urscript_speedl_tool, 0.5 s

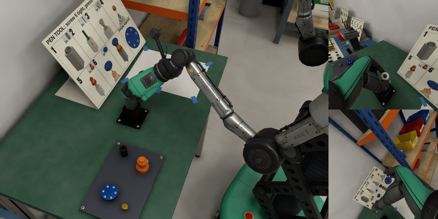R 167 393 874, -93 29 -22, -15 24 96, 96, tips 15 -12 123, 21 106 124, 4 106 125, -13 107 122, -28 104 102. L -110 689 641, -42 80 43, 72 0 69, 7, tips 15 -30 124, 16 -61 126, 7 -44 67, -10 -42 59, -22 -40 54. Base. Camera 841, 0 78 63, 100 0 0

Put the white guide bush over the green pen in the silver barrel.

speedl(in_tool([0.000, 0.000, 0.000, 0.00, 0.00, 0.00]), a=5) # right
rq_move(0) # right
set_thumb([0.000, 0.000, 0.000]) # right
set_index([0.000, 0.000, 0.000]) # right
set_middle([0.000, 0.000, 0.000]) # right
set_ring([0.000, 0.000, 0.000]) # right
set_little([0.000, 0.000, 0.000]) # right
speedl(in_tool([-0.015, 0.000, 0.021, 0.00, 0.00, 0.00]), a=5) # left
rq_move(255) # left
set_thumb([0.002, 0.002, 0.001]) # left
set_index([0.000, 0.000, 0.000]) # left
set_middle([0.000, 0.000, 0.000]) # left
set_ring([0.000, 0.000, 0.000]) # left
set_little([0.000, 0.000, 0.000]) # left
set_base([0.000, 0.000, 0.000])
